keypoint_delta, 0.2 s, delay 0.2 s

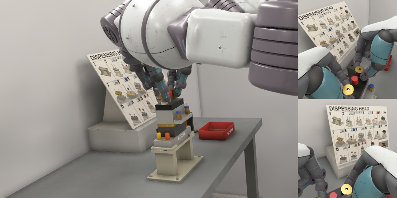R 54 173 1051, -40 91 -12, -31 0 95, 8, tips 19 38 153, 23 77 154, 9 55 79. L 16 173 988, 39 91 13, 31 0 -95, 9, tips 22 -38 153, 23 -79 155, 9 -55 80. Camera 404, -2 18 98, 99 11 0

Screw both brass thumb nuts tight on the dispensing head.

R492500512524501478505501479t500498500i500502500m500499500 L507500487499500525479500525t500501500i500499500m500501501
